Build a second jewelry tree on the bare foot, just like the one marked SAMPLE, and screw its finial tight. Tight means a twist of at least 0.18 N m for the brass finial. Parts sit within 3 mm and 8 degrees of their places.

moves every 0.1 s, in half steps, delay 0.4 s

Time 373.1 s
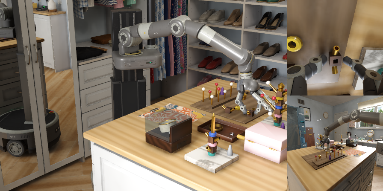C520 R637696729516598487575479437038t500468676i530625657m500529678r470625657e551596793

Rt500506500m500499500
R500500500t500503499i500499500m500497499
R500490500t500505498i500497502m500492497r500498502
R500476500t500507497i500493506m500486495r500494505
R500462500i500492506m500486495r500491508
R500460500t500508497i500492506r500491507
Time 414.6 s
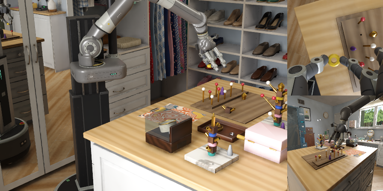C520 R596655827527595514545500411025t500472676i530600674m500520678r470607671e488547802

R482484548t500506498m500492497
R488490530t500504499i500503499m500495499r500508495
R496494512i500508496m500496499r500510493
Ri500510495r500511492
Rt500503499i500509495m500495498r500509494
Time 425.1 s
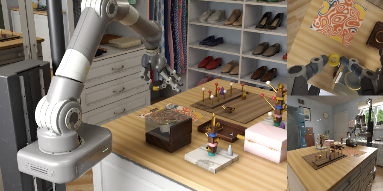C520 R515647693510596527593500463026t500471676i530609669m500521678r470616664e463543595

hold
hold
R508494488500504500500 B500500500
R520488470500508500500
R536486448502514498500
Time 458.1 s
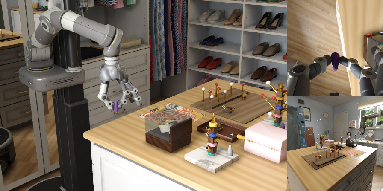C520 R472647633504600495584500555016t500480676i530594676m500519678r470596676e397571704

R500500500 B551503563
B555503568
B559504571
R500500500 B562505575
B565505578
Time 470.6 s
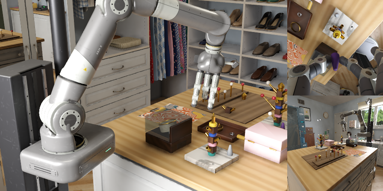C520 R561632617491598515465511407016t500479676i530594676m500519678r470595677e477539573

R506542478498536506500
R508542478496538506500
R508542482496536506500
R508544480498536506500
R508542480498534506500
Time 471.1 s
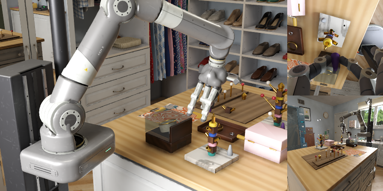C520 R563645611490598516432505427016t500479676i530594676m500519678r470595677e481541575

R504526488498522504500
hold
R498498500
hold
hold
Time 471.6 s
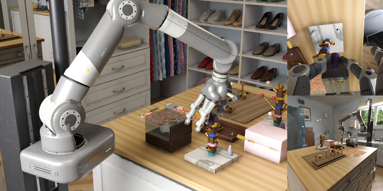C520 R565655607489598517414499448016t500479676i530594676m500519678r470595677e485545577

hold
R504536488500506502500
R510574476498514502500
R514596470
R510598474
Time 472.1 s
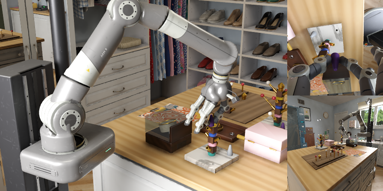C520 R565654607490598516415500448016t500479676i530594676m500519678r470595677e484545577

R504592480502500500500
R504580488
R502558494
R500536498
R498516500
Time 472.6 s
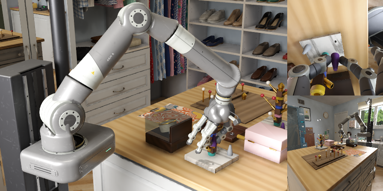C520 R567680600489598517411498454016t500479676i530594676m500519678r470595677e495554579

hold
hold
hold
R498504500498502500500
R498508498
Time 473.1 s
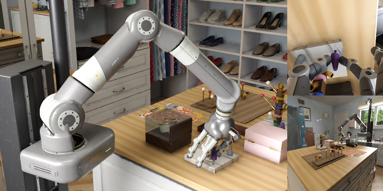C520 R568687600489598517412498453016t500479676i530594676m500519678r470595677e499558580

R498510500
R500510500
R500510500
R500510500
R500508498
R500506498
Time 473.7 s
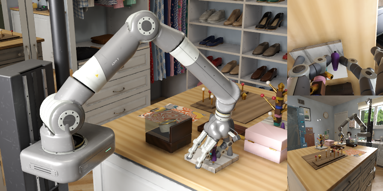C520 R567689600489598516411498454016t500479676i530594676m500519678r470595677e499559581

hold
hold
hold
R500504500498500500500
R500510500
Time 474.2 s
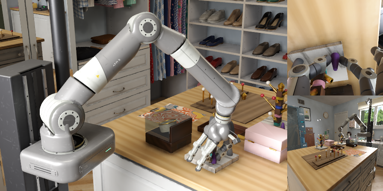C520 R568692600489598516411498454016t500479676i530594676m500519678r470595677e500560581

R500510500
R500506500
hold
R498502500t500504499m500491497
Rt500501500m500497499
Rt500499500m500501500
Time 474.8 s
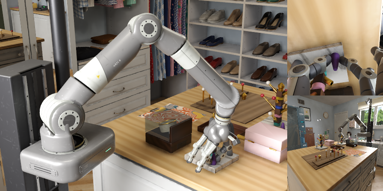C520 R568693600489598515411497454016t500479676i530594676m500519678r470595677e501561582

Rt500498500m500502500
Rt500497500m500504500
Rt500496500m500504500
Rt500492500i500514493m500507500r500515492
Rt500492500i500517491m500505500r500517491
Rt500492500i500517490m500503500r500517490
Rt500494500i500516489r500514490
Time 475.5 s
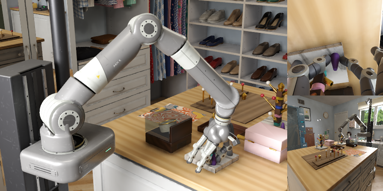C520 R567693600489598515411497454022t500477676i530594676m500523678r470595677e500561582

Ri500514490r500511492
Ri500511492r500511491
Rt500499500i500506495
hold
Rt500501500i500501499r500502498
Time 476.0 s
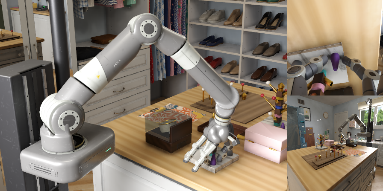C520 R567693600489598515411497454035t500469676i530615664m500527678r470615665e500561582

R500498500i500503497
R500484498t500502500
R500466498t500502500
R494444498t500502500
R488428500500498498500t500502500
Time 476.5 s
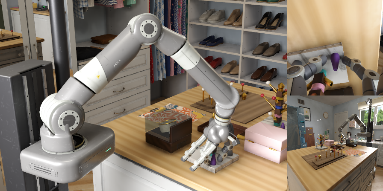C520 R567693600489598515411497454036t500468676i530622660m500527678r470624657e500561582

R484428498500490496500
R482440498500482496500
R484456498502472494500
R488468498502466492500
R488474498500464492500
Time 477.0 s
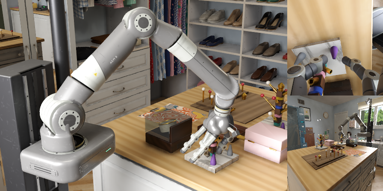C520 R566680599491598515412499453033t500470676i530622659m500527678r470624657e493552580

R488474500502464490500
R486476500502464490500
R486476498500464490500
R486476498500464490500
R486476500500466492500
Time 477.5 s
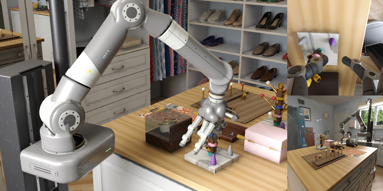C520 R562669599494599514430506429033t500471676i530622659m500527678r470624657e485544575

R486478500500466492500
R486480500500464490500
R486480500498464490500
R484478500498464492500
R486480500498464492500
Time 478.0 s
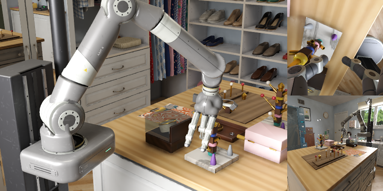C520 R558663599498599514459512410033t500471676i530622659m500527678r470624657e479539570

R486480500498466490500
R486480502498466490500
R484480502498464492500
R484482502498464492500
R484484502496464492500
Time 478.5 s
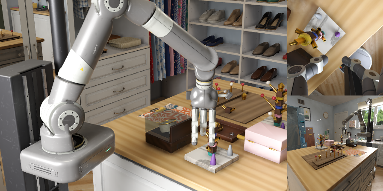C520 R554657599503599513494513401033t500471676i530622659m500527678r470624657e472534566

R484482504496464492500
R484482504496466492500
R484484504496466490500
R482484506496464490500
R482484506494464492500
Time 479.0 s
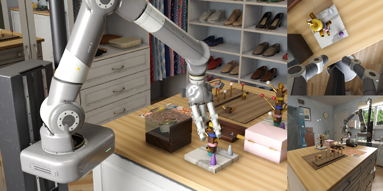C520 R550652599508599512529509405033t500471676i530622659m500527678r470624657e465531562

R484486508494464492500
R486488512494464492500
R484490512494466492500
R486492516494466492500
R488496518494464492500
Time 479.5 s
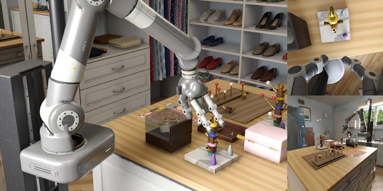C520 R545647601513598511563500422033t500471676i530622659m500527678r470624657e459528559

R492498520494464492500
R494500522492466492500
R496504522492466492500
R498506522492466492500
R502506520492464492500
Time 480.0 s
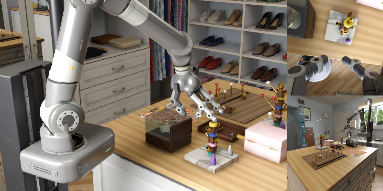C520 R542646605517598511584491446033t500471676i530622659m500527678r470624657e455527558

R502508520492464492500
R502508520492466492500
R502508522492466492500
R504508520490466490500
R506508520490466490500
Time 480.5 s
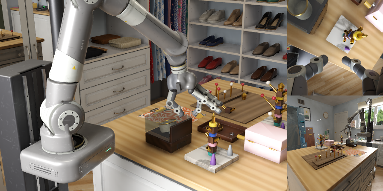C520 R542647611521597510596481478033t500471676i530622659m500527678r470624657e456528560

R504508520490466492500
R506508520490466492500
R506508520490466492500
R506508520488466492500
R506508522488466492500
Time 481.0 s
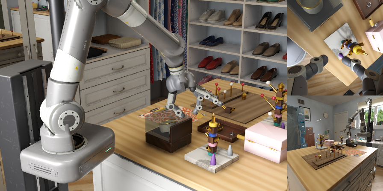C520 R543649617526596509595473513033t500471676i530622659m500527678r470624657e458529562

R506508522488466492500
R506506522488466492500
R504504522488466492500
R504504522488466492500
R506504522486466492500
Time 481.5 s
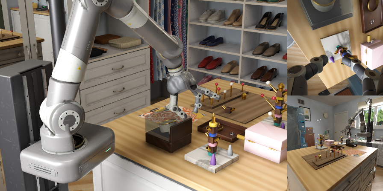C520 R545652623531595508583469546033t500471676i530622659m500527678r470624657e461530565

R506502524486466492500
R504500524486468492500
R502500524486468492500
R502498526486466494500
R502496526486466494500e500504516
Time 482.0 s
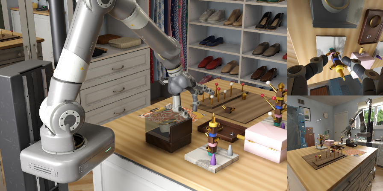C520 R546653629535593507561472574033t500471676i530622659m500527678r470624657e464532568

R500494524486468492500
R496490524484468492500
R496488524484468492500
R496488524484468494500
R496486522484470494500t500497500m500503500
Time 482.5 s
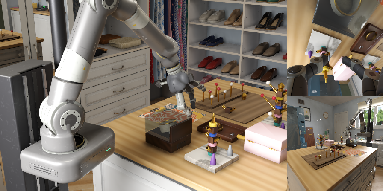C520 R547652637540591506528481594033t500471676i530622659m500527678r470624657e465533572

R496486516488476494500
R494488512492482496500
R494490510492484496500
R496492510492484496500
hold
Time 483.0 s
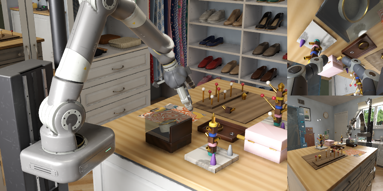C520 R546649642544590505501494600035t500470676i530622659m500528678r470624657e464533574

R500498502498498500500
hold
hold
hold
B494500497
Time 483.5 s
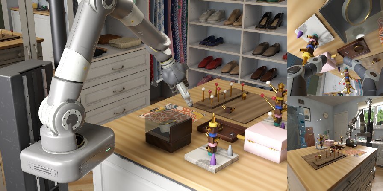C520 R545647645545589505489500599039t500468676i530622659m500530678r470624657e464533574

B485500491
B474500484
B464501478
R498498498 B455501472
B447502469
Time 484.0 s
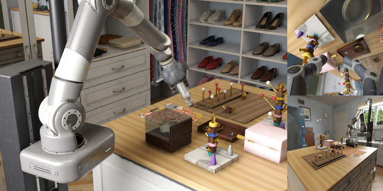C520 R544647645545589504490500599039t500468676i530622659m500530678r470624657e461533575

B441502466
B437502465
B435502464
B434502463
B435502463
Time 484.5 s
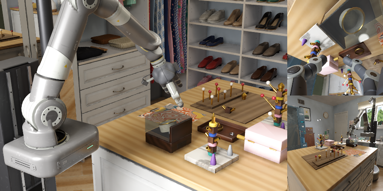C520 R531647645546589500501500600039t500468676i530622659m500530678r470624657e441533584

B438502465
B443502468
B450502472
B458501477
B467501483
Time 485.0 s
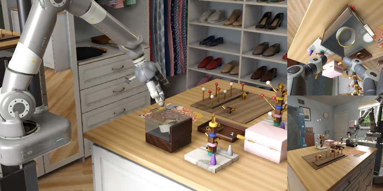C520 R514647648545589494513500599039t500468676i530622659m500530678r470624657e415533600

R502500500 B477501487
R502500498 B488501494
B495501498
B495501495
B490501489
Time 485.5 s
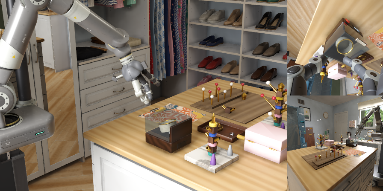C520 R502647651545589489522500597039t500468676i530622659m500530678r470624657e401533612

B484501482
B479501477
B474501471
R500500498 B468501466
B463502460
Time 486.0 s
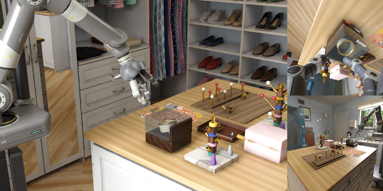C520 R500647650544589488526500597039t500468676i530622659m500530678r470624657e398533614

B458502454
B454502450
B450503445
B446503439
B443504437
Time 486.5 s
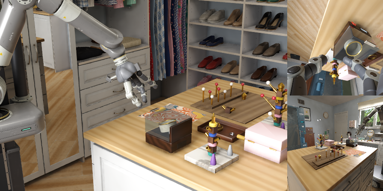C520 R494647642542589482539500592039t500468676i530622659m500530678r470624657e387533622

R500500500 B439504432
B436504429
B434505426
B432505423
R500500498 B430505423
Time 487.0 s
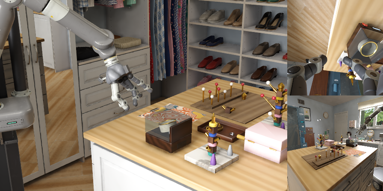C520 R480647632536589472561500579039t500468676i530622659m500530678r470624657e372533638

B429506421
B428506419
B428506420
B428506420
B428506421
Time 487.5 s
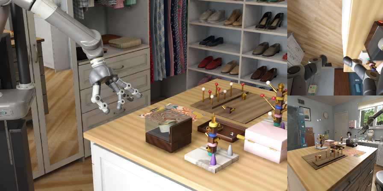C520 R461647625526589462582500557039t500468676i530622659m500530678r470624657e360533663

B429506422
B430506423
B432505426
B434505429
B436505431
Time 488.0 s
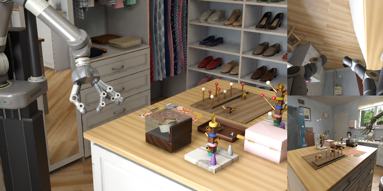C520 R441647624514589457595500532039t500468676i530622659m500530678r470624657e355533692

B440504435
B443504439
B446504442
R500500500 B450503448
R502500500 B454502454
